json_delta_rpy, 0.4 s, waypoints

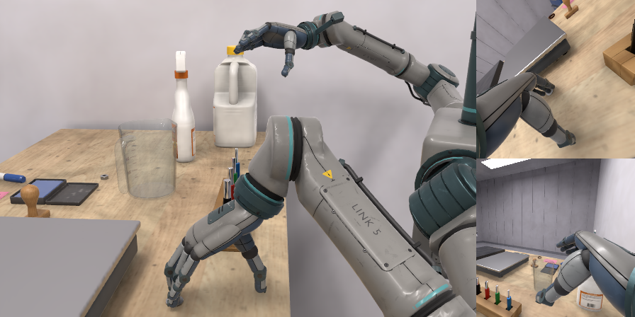R 493 -99 269, 9 79 -60, 80 30 52, 93, tips 15 -10 122, 21 103 119, 4 105 123, -13 105 119, -28 101 98. L 347 402 17, -5 -3 -100, -90 -44 6, 93, tips 15 10 122, 21 -103 119, 4 -105 123, -13 -106 119, -28 -102 98. Camera 71 908 381, 41 -86 -30, -90 -43 0

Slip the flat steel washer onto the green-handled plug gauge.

{"left": {"position": {"x": -7.0, "y": -2.3, "z": -1.4}, "rotation": {"roll": -0.1, "pitch": 0.2, "yaw": 0.0}, "middle": {"middle_x": 0.0, "middle_y": 0.4, "middle_z": 0.1}}}
